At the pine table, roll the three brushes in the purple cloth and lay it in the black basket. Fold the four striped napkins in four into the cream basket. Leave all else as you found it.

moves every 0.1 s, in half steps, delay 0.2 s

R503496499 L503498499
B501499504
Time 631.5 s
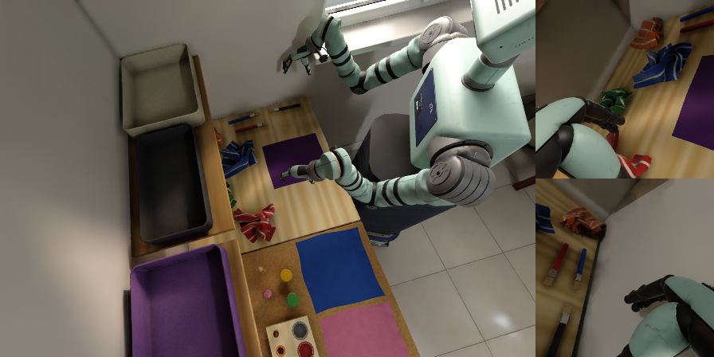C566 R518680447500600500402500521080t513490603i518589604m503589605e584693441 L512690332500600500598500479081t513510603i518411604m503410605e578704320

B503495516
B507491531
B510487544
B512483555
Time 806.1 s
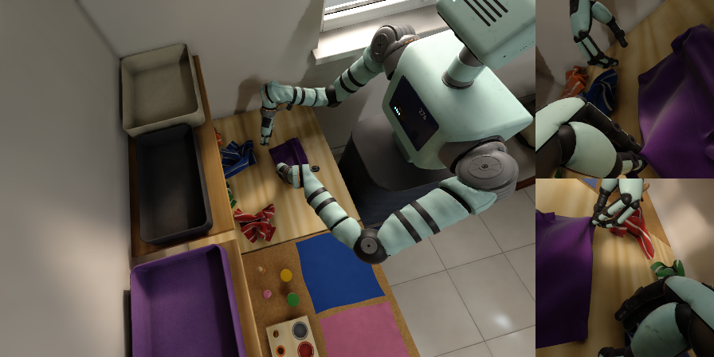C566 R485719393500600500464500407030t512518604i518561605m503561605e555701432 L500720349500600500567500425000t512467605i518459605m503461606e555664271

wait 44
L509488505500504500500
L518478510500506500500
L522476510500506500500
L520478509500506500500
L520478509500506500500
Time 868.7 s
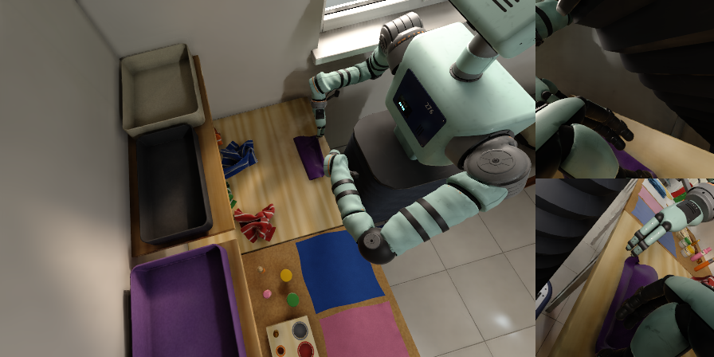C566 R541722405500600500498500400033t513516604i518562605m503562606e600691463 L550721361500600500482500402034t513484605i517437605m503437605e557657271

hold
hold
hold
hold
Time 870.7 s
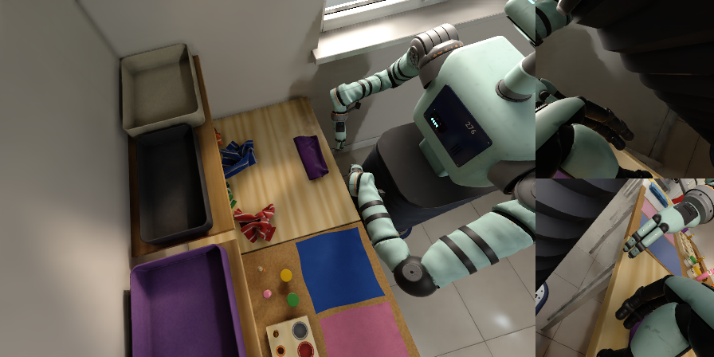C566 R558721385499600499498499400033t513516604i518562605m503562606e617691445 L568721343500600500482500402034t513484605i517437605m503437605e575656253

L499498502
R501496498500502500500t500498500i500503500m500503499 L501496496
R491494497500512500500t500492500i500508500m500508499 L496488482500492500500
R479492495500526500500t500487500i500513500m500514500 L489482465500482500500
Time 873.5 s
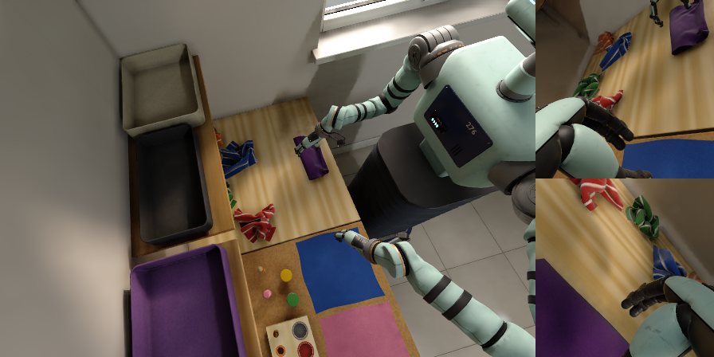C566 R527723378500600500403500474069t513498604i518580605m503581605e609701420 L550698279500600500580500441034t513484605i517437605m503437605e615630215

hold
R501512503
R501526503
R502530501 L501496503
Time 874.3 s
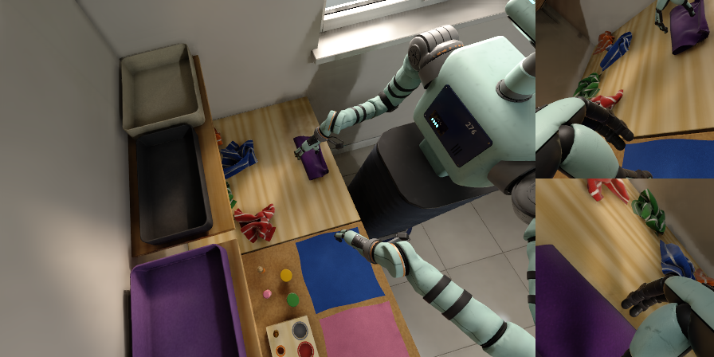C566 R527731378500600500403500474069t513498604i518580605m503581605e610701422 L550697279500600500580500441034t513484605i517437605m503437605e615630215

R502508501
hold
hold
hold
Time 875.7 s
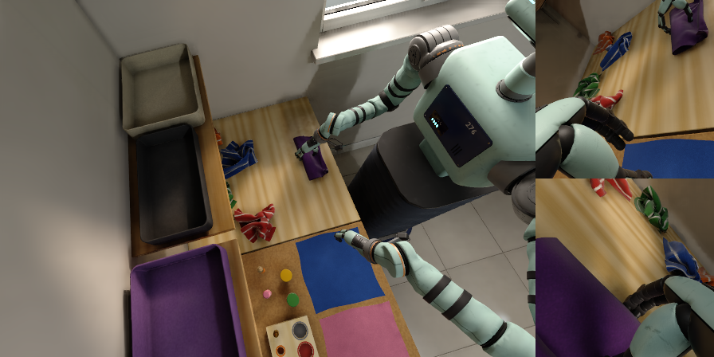C566 R527733378500600500403500474048t513509604i518570605m504571605e611700422 L550697279500600500580500440034t513484605i517437605m503437605e615630215

Rt500504500i500495500m500495500
Ri500495500m500495500
Rt500504500i500495500m500495500
Rt499500500i500495500m500495500
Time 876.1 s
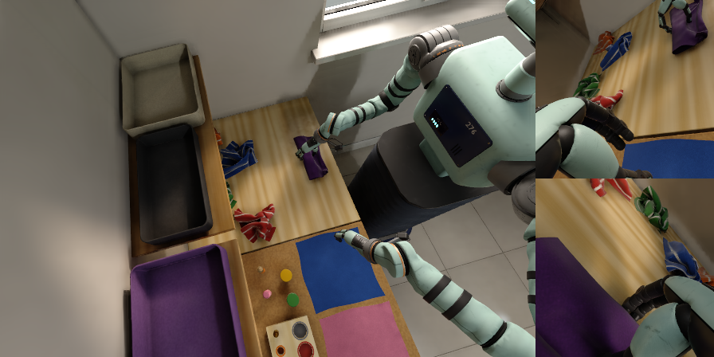C566 R527733378500600500403500474040t513512604i518565605m504566605e611700422 L550697279500600500580500440034t513484605i517437605m503437605e615630215

Ri500494500m500494500
Rt500501500i500494500
Rt500501500i500493500m500494500
Ri500493499m500493499
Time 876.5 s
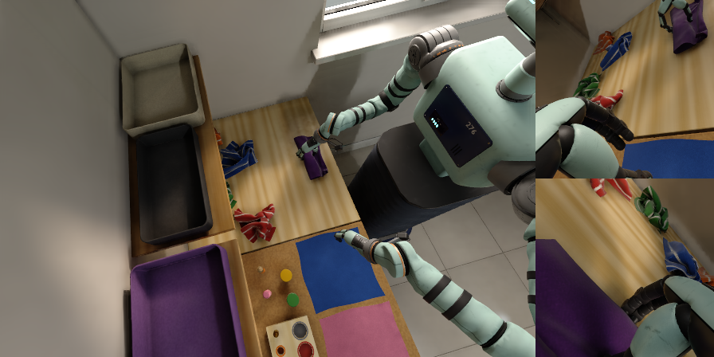C566 R527733378500600500403500474039t512510605i518562606m504562606e611700422 L550697279500600500580500440034t513484605i517437605m503437605e615630215

Rt500502500i500492499m500493499
Rt500501500i500492499m500493499
Rt500501500m500498499
Ri500493499
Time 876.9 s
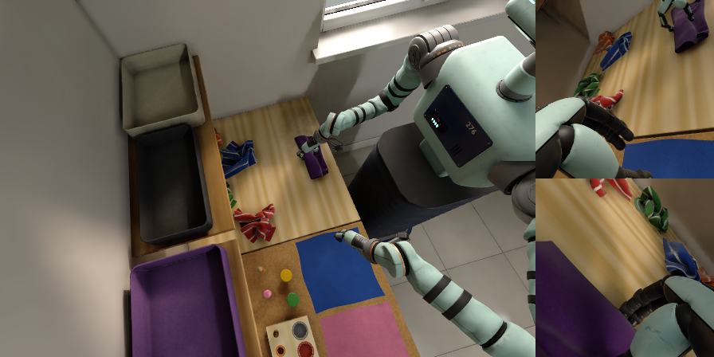C566 R527733378500600500403500474039t512506605i518557606m503557606e611700422 L550697279500600500580500440034t513484605i517437605m503437605e615630215

Rt501502500i500492499
Rt501504500i500496499m500498499
Rt501509500i499494498m500497499
Rt501515500i499491497m500495499
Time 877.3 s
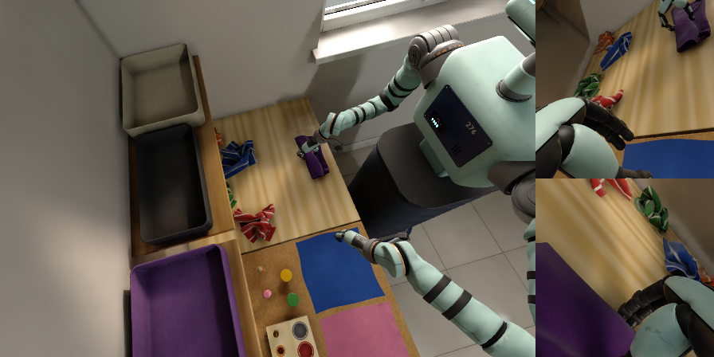C566 R527733378500600500403500474040t512503604i518554606m503556605e611700422 L550697279500600500580500440034t513484605i517437605m503437605e615630215

Rt501517500i499490497
Rt501516499
Ri499490497m500495499
R499500502
hold
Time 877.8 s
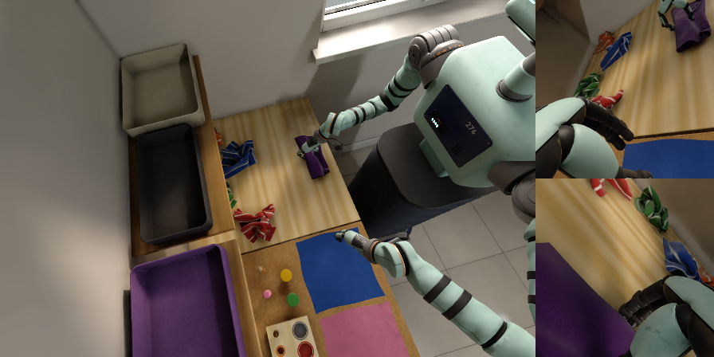C566 R527733378500600500403500474037t512505605i518554606m503555605e611700422 L550697279500600500580500440034t513484605i517437605m503437605e615630215

hold
hold
hold
hold
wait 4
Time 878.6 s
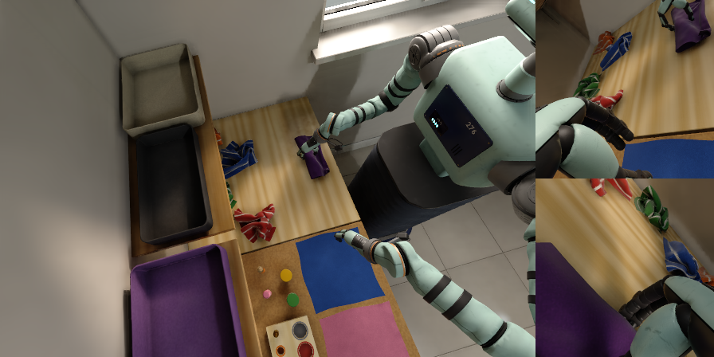C566 R527733378500600500403500474037t512505604i517554606m503554606e610700422 L550697279500600500580500440034t513484605i517437605m503437605e615630215

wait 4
R502496501
R502492501
R501490503
R501490503
R502490501
R502490501
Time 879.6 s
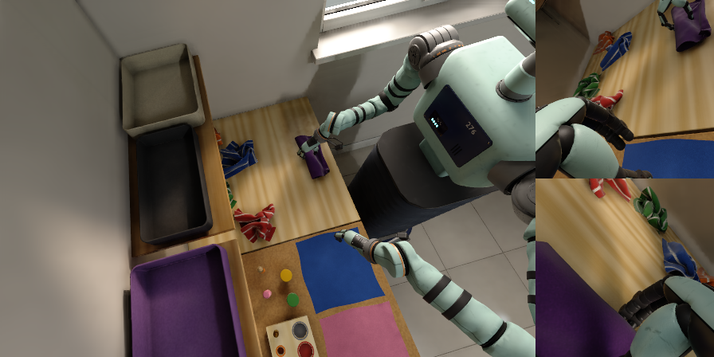C566 R527732378500600500403500474037t512505604i517554606m503555606e611700422 L550697279500600500580500440034t513484605i517437605m503437605e615630215

R502490501
R502488501
R502482501
R501474503
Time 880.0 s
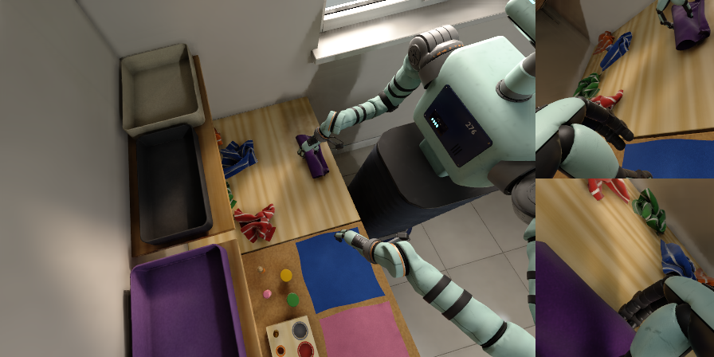C566 R527731378500600500403500474037t512505604i517554606m503555606e610701422 L550697279500600500580500440034t513484605i517437605m503437605e615630215

R499470502
R498472499
R500472500
R500470500
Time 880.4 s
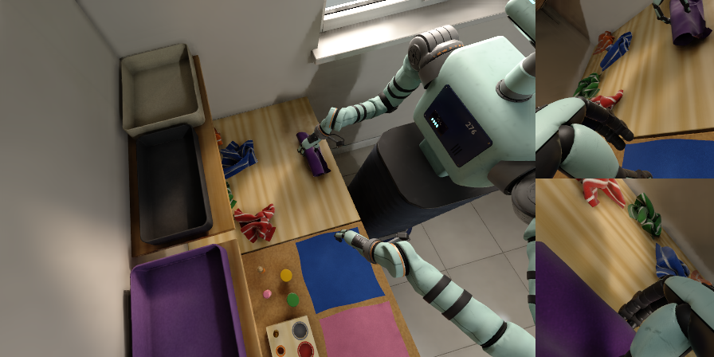C566 R527725378500600500403500474037t512505604i517554606m503555606e610701421 L550697279500600500580500440034t513484605i517437605m503437605e615630215

R500470500e487500502
R501472503e484498509
R501482503e490500505
hold
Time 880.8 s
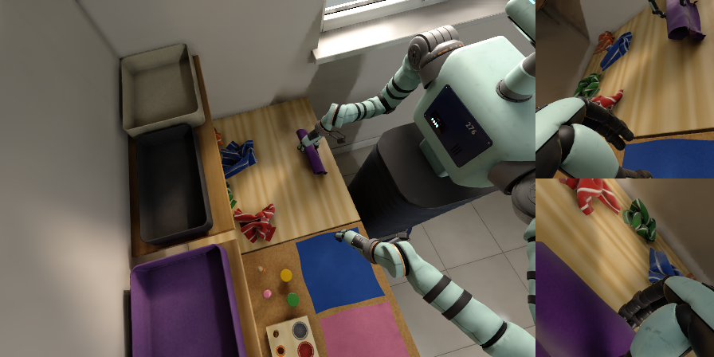C566 R527720378500600500403500474037t512505604i517554606m503555606e607701420 L550697279500600500580500440034t513484605i517437605m503437605e615630215

hold
hold
R502498501
hold
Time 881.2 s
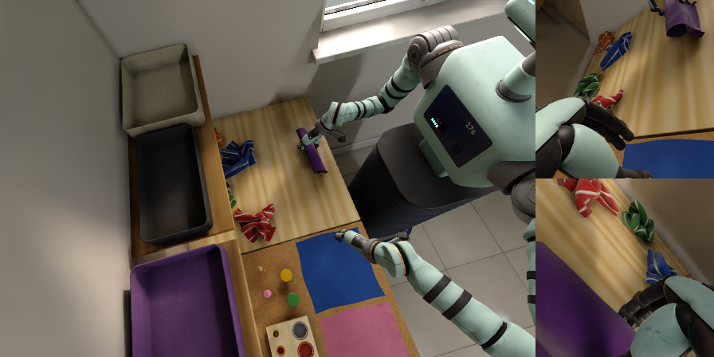C566 R527718378500600500403500474037t512505604i517554606m503555606e606701420 L550697279500600500580500440034t513484605i517437605m503437605e615630215

hold
hold
hold
hold
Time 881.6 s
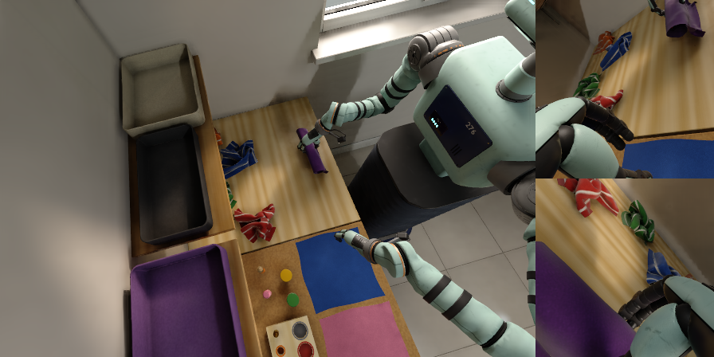C566 R527718378500600500403500474037t512505604i517554606m503555606e606701420 L550697279500600500580500440034t513484605i517437605m503437605e615630215

hold
hold
hold
hold
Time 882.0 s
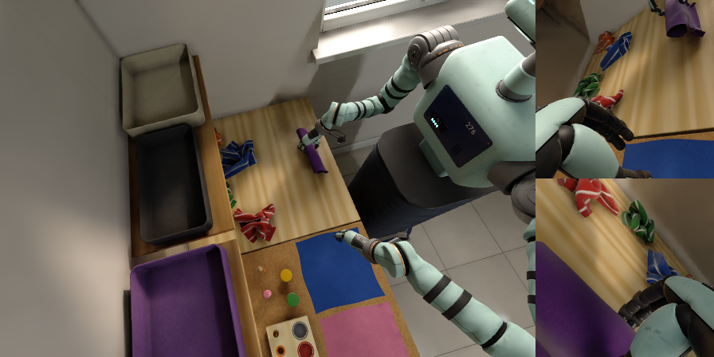C566 R527718378500600500403500474037t512505604i517554606m503555606e606701420 L550697279500600500580500440034t513484605i517437605m503437605e615630215

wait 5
R495476496499500502500
R490456492499500504500
R488450492499500504500e466498495
R489448490499500504500e456494504
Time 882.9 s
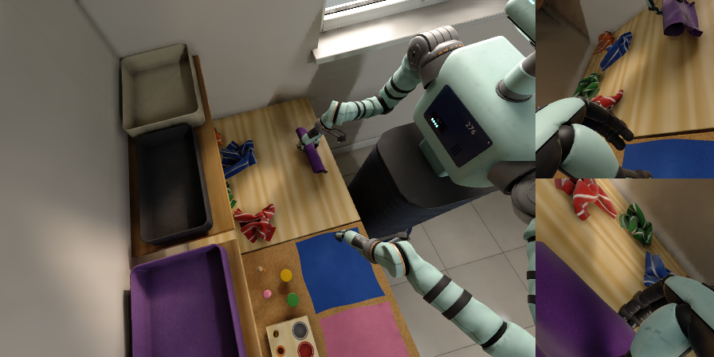C566 R526715377499600500403499474037t512505604i517554606m503555606e605701419 L550697279500600500580500440034t513484605i517437605m503437605e615630215

R491446490499500504500e460496493
R490446492499502504500e465500478
R490448492499502504500e465498473
R491448490499500504500e459494484
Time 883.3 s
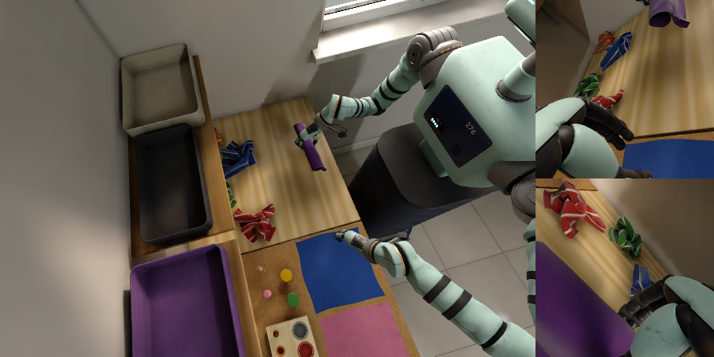C566 R524706375497600499404496474037t512505604i517554606m503555606e597700418 L550698279500600500580500440034t513484605i517437605m503437605e615630215

R491448490e454490493
R488448492499500504500e453488488
R483444488498500506500e446484492
R479440482500500506500e440480484
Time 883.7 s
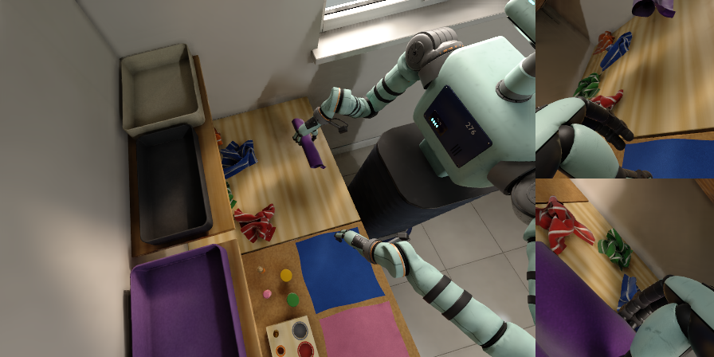C566 R520693372494600498403494475037t512505604i517554606m503555606e589699414 L550697279500600500580500440034t513484605i517437605m503437605e615630215

R477438482500500506500e445480469
R479438480497500508500e444478473
R479438480497500508500e441474482
R477438482497502508500e446470473
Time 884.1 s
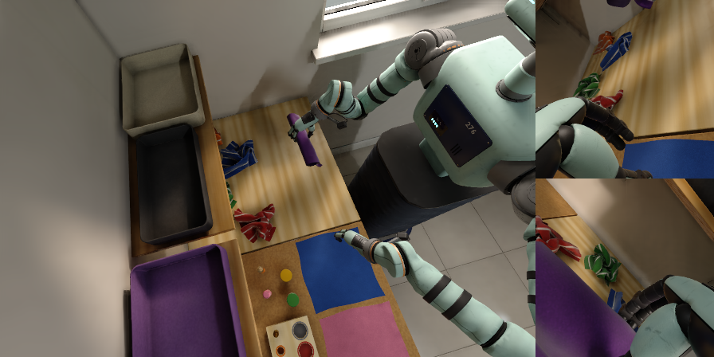C566 R515680368489599497404489475037t512505604i517554606m503555606e577695410 L550697279500600500580500440034t513484605i517437605m503437605e615630215

R477436480497502508500e449468470
R477436480497500508500e444462483
R477438480497500508500e446460484
R477438482497500508500e455462472
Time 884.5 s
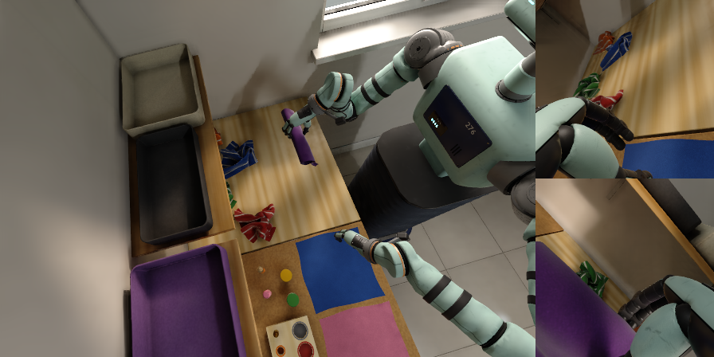C566 R510667363484599496404483476037t512505604i517554606m503554606e564689404 L550698279500600500580500440034t513484605i517437605m503437605e615630215

R477438482499500508500e456460474
R477436482499500508500e451452494
R479436482497500508500e455450495
R480436483497502508500e462452483
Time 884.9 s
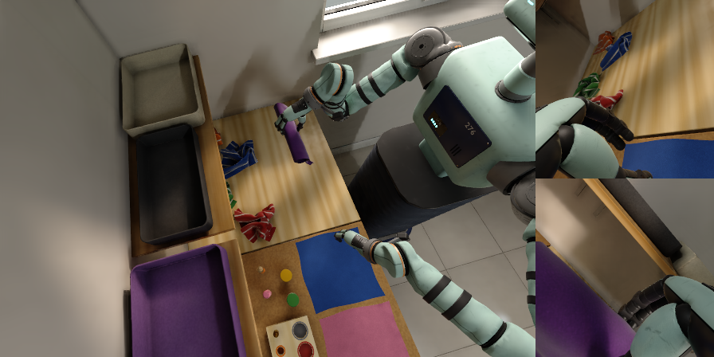C566 R503654358478598495405478476037t512505604i517554606m503554606e554680398 L550698279500600500580500440034t513484605i517437605m503437605e615630215

R479436480497502508500
R479436480497500508500
R479436480497500508500
R479440480497500508500
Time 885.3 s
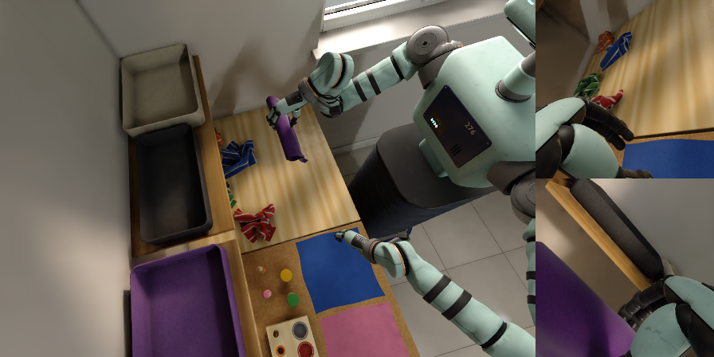C566 R498640354474596494407473477037t512505604i517554606m503554606e545670395 L550698279500600500580500440034t513484605i517437605m503437605e615630215

R474448478497500508500
R469458475497500508500
R467464474498500506500
R465464473498500506500
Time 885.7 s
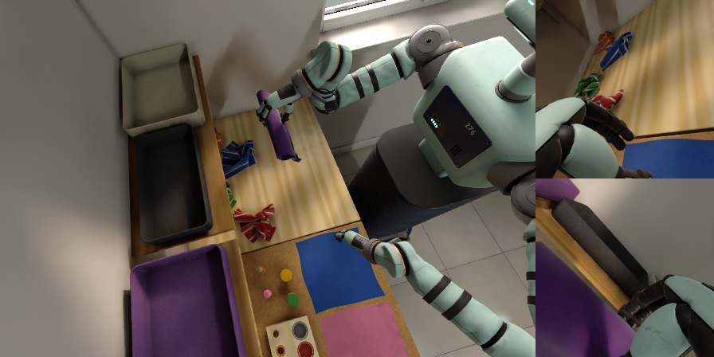C566 R491629348469595493408468477037t512505604i517554606m503554606e539659391 L550697279500600500580500440034t513484605i517437605m503437605e615630215

R465464473497500508500
R465466473497498508500
R465466471497498508500
R465464471497500508500
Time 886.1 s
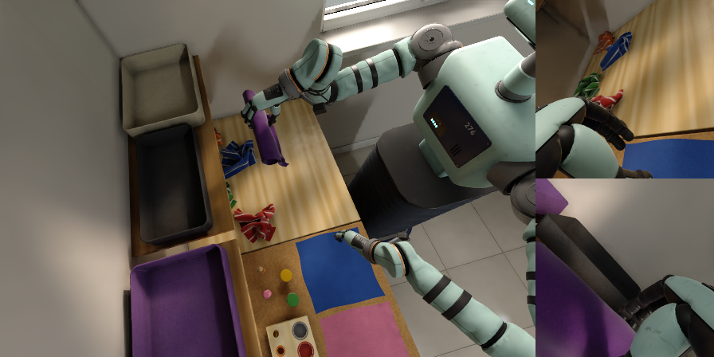C566 R483622341466594492409465478037t512505604i517554606m503554606e534649390 L550698279500600500580500440034t513484605i517437605m503437605e615630215

R465464473498500506500
R465464473498500506500
R465464471497500508500
R469466475
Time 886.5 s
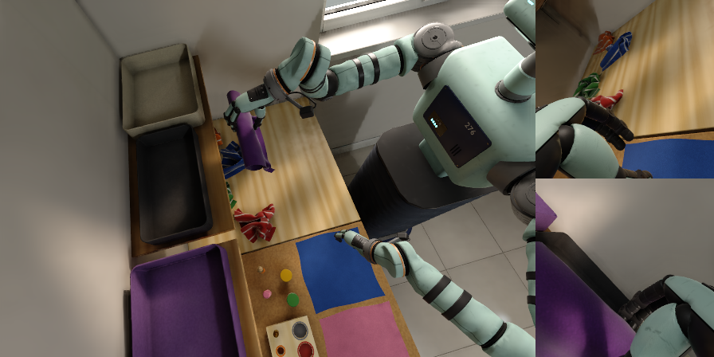C566 R474614335462592491411461478037t512505604i517554606m503554606e532639388 L550698279500600500580500440034t513484605i517437605m503437605e615630215

R481480487496498505500
R497492497
R501498503499500502500
hold
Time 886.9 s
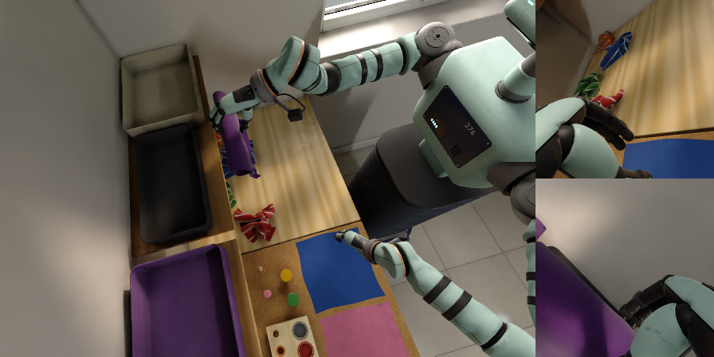C566 R468609329459591490412458478037t512505604i517554606m503554606e531630385 L550698279500600500580500440034t513484605i517437605m503437605e615630215

hold
hold
hold
R504496506
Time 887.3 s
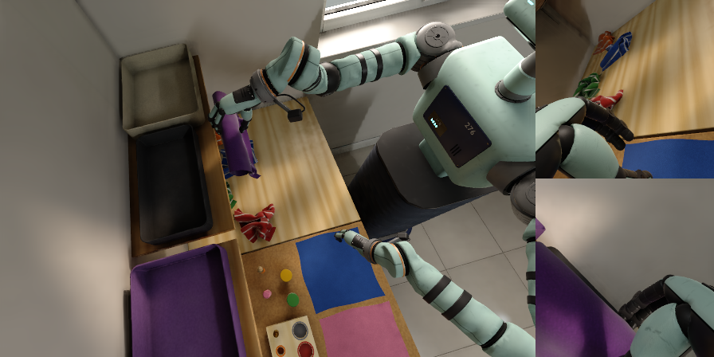C566 R468609329459590490412457478037t512505604i517554606m503554606e531631385 L550697279500600500580500440034t513484605i517437605m503437605e615630215

hold
hold
hold
hold
R503498505
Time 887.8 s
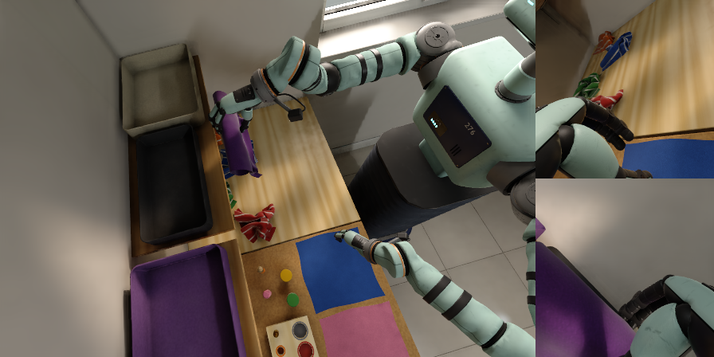C566 R468609330459590490412457478037t512505604i517554606m503554606e531631385 L550697279500600500580500440034t513484605i517437605m503437605e615630215

R504498508 B500500502
R502496511500502500500 B500500503
R503496516 B501500505
R502496518500502500500 B501500507
R501496522500504500500 B501500508
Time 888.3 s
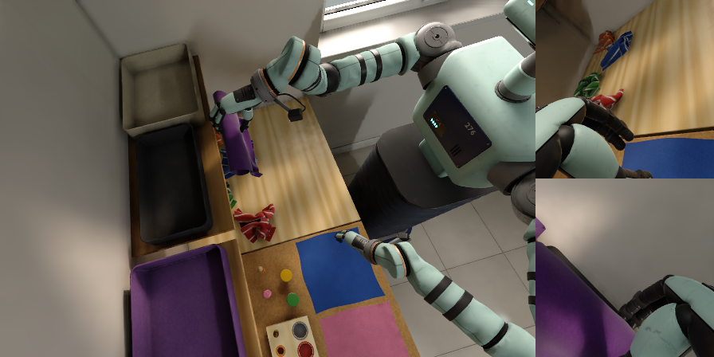C566 R468609330459590490412457479037t512505604i517554606m503554606e531631386 L550697279500600500581500441034t513484605i517437605m503437605e616630215

R502496526500504500500 B501500510
R503498528500504500500 B501500512
R504498533500506500500 B502499513
R505496535500506500500e497504520 B502499514
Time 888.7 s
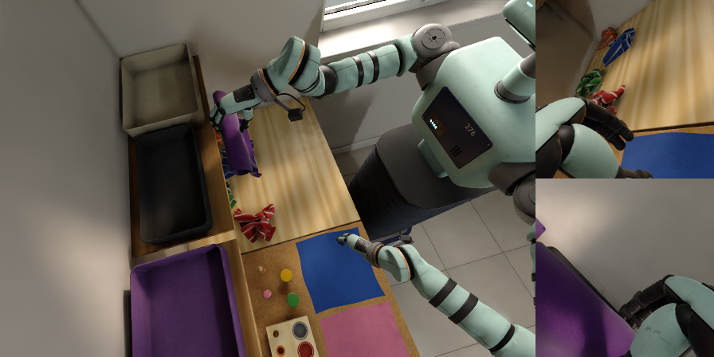C566 R468609330459590490412457478037t512505604i517554606m503554606e529632385 L551698277500600500582500443034t513484605i517437605m503437605e619630214

R502498539500506500500 B502500515
R503498541500508500500 B502500517
R503496541501508498500 B502499518
R504496544501508498500 B502499519
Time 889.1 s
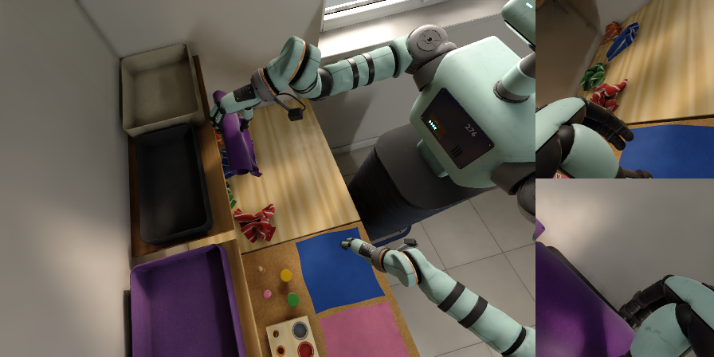C566 R468609330458590490412457478037t512505604i517554606m503554606e526634384 L554697273500600500585500447034t513484605i517437605m503437605e624630214

R504496550500508500500 B503499520
R504496552500508500500 B503499521
R502498551500508500500 B503500522
R502496551500510500500 B503500522
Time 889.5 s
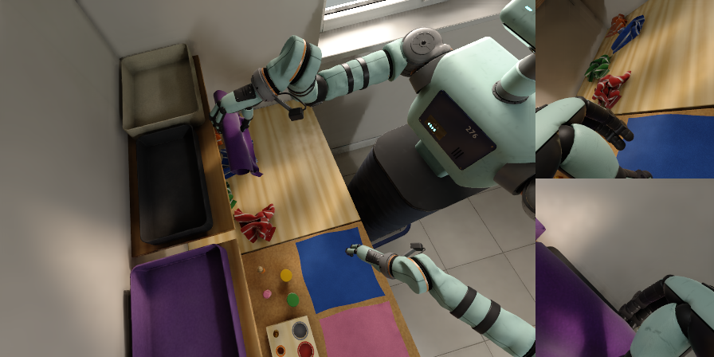C566 R469609330459590490412457478037t512505604i517554606m503554606e523637382 L558697268500600500588500452034t513484605i517437605m503437605e631630214

R504496552500510500500 B503499523
R505498554500510500500 B503499524
R504498556500510500500 B503499524
R502496556501510498500e497508520 B503499523
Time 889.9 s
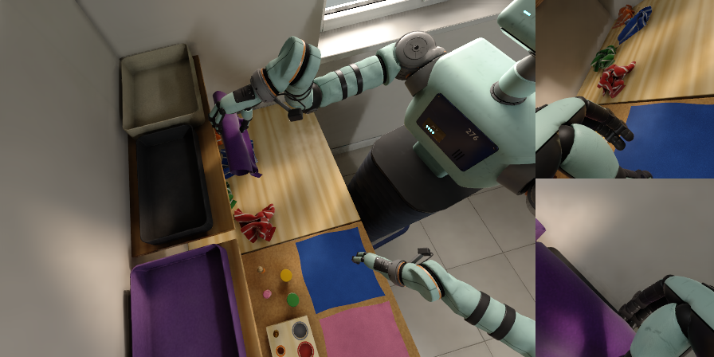C566 R468609330458590489412457478037t512505604i517554606m503554606e519640378 L562698263500600500591500459034t513484605i517437605m503437605e639630214

R502496556503510499500 B503500524
R504498556502510501500 B503500524
R505496553500510500500 B503499523
R504496552500510500500 B503499523
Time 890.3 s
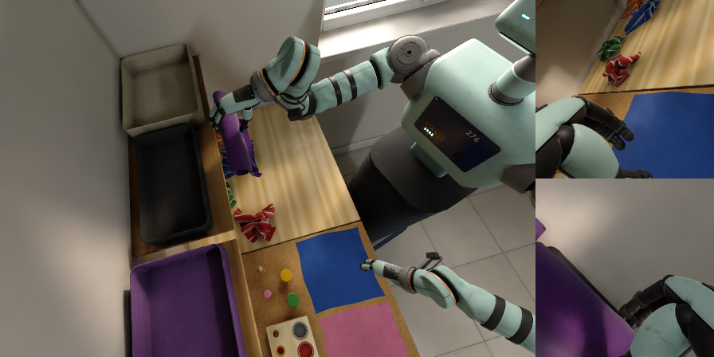C566 R468609330459591490412457478037t512505604i517554606m503554606e515643374 L567697258500600500594500465034t513484605i517437605m503437605e647630214

R503498554500510500500 B503499523
R503496554501510498500 B503499523
R504496552501510498500 B502500522
R503498547500508500500e499508510 B502500521
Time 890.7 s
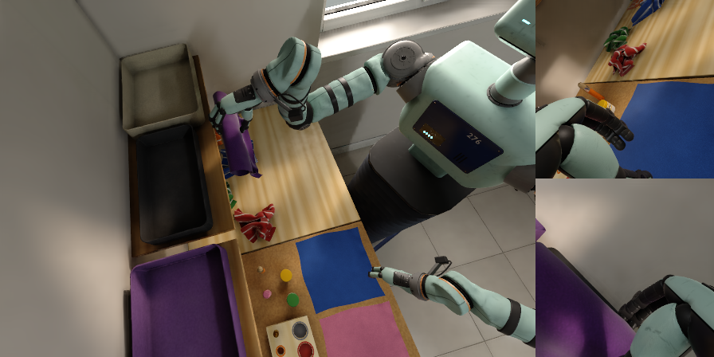C566 R468609330459590489412457478037t512505604i517554606m503554606e513646367 L572697254500600500596500472034t513484605i517437605m503437605e655630216

R506496544502508501500 B503499520
R504496546502508501500 B503499519
R500498542500508500500 B502500518
R502496539500508500500e510506482 B502500517
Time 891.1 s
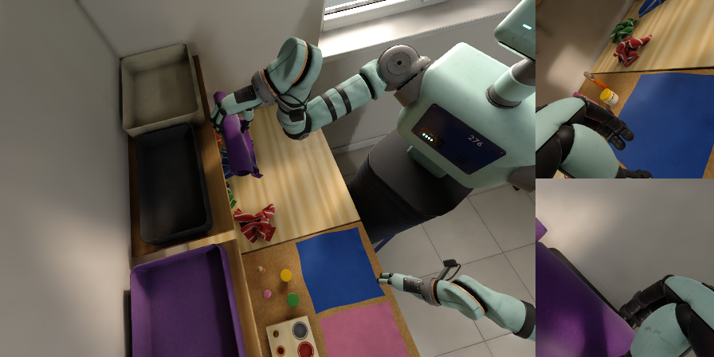C566 R469609329459590489412457478037t512505604i517554606m503554606e511648360 L578697250500600500598500479034t513484605i517437605m503437605e663630218

R505494535500506500500e518506466 B502499516
R504496533500506500500e517504468 B502499514
R502498530503506499500e511502480 B502500513
R501498528502506501500e508500488 B501500511
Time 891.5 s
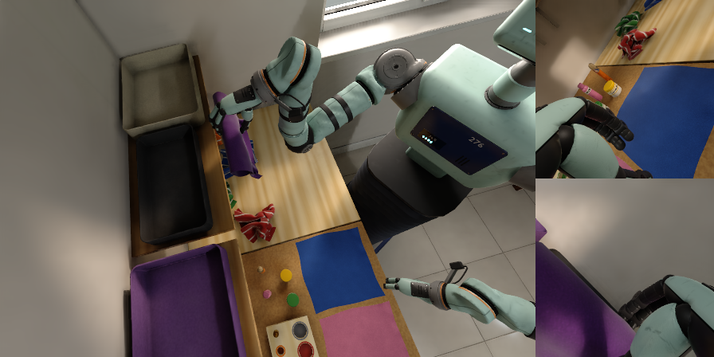C566 R469609329459590489412457478037t512505604i517554606m503554606e512650349 L582698247500600500599500484034t513484605i517437605m503437605e669630219

R502496524 B501499510
R504496520500504500500 B501499509
R501496517 B501500507
R501496515 B501500505
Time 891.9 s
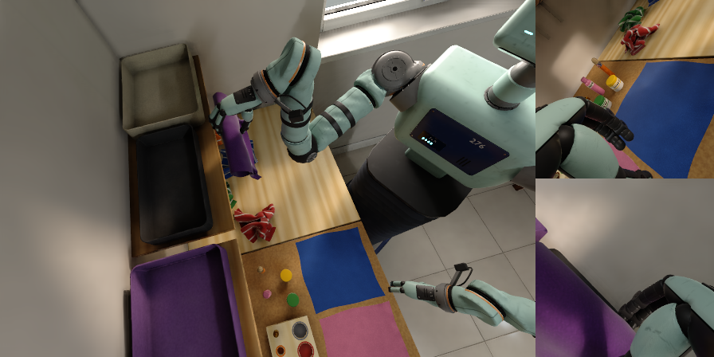C566 R469609329459590489412457478037t512505604i517554606m503554606e514650341 L585697246500600500599500487034t513484605i517437605m503437605e673630221

R503496510500502500500
R503498505 B500500501
hold
hold
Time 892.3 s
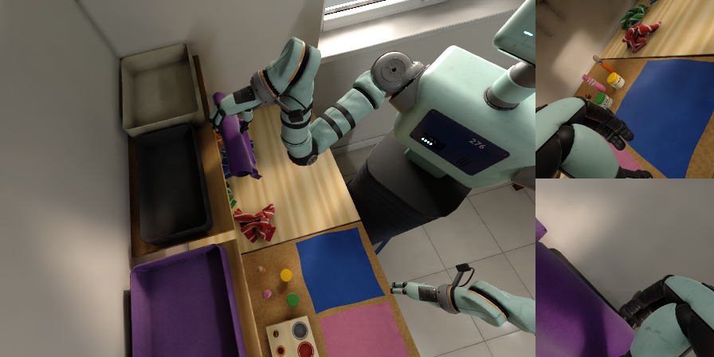C566 R468609329459590489412457478037t512505604i517554606m503554606e514650338 L585698245500600500599500488034t513484605i517437605m503437605e674630222

hold
hold
hold
R479498493e486502523
R456498485e472500545
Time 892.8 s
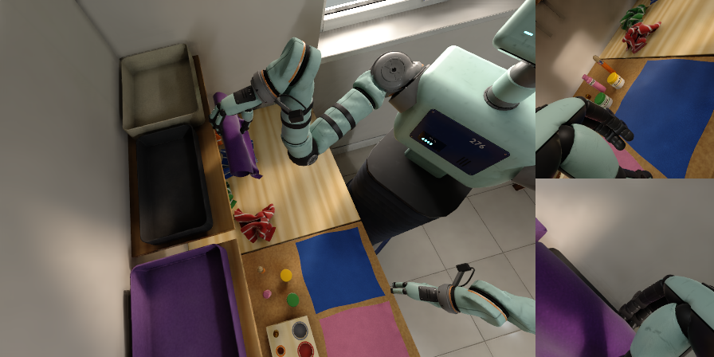C566 R469609329459590489412457478037t512505604i517554606m503554606e514650338 L586697245500600500599500488034t513484605i517437605m503437605e675630222

R449500483e466498556
R447500482
R449498483
R451496481499502502500
